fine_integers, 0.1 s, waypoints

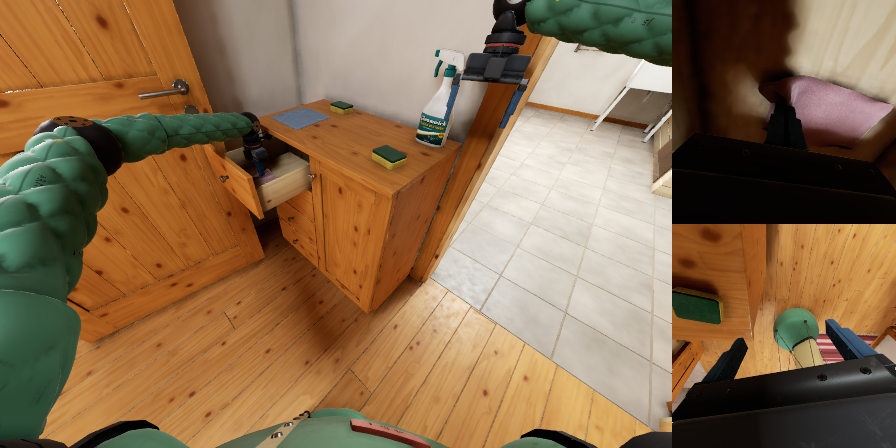R 706 -319 1029, -20 8 -98, -44 -90 1, 110. L 1013 349 688, -1 0 -100, -70 -71 1, 4. Camera 146 1 1222, 72 1 -70, 2 -100 0
70611,-31890,102924,-30075,7079,3293,10980,101317,34918,68835,28996,-11950,-80,356

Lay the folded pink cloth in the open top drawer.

70572,-31924,102933,-30072,7064,3288,10980,101267,34761,67863,29041,-11975,94,554
